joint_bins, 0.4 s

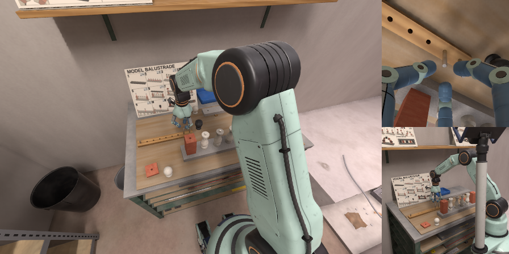R joints -13 28 90 -2 54 99, 513 117 105, 0 0 -100, 7 -100 0, 25, tips 0 -21 145, 17 10 144, -17 10 144. Torso joints 280. Base. Head -14 50. Camera 47 191 646, 62 -16 -77, -24 -97 0

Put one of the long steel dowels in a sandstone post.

128 129 128 128 126 128 61 128 127 129 130 128 130 127 129 129 128 128 128 128 128 128
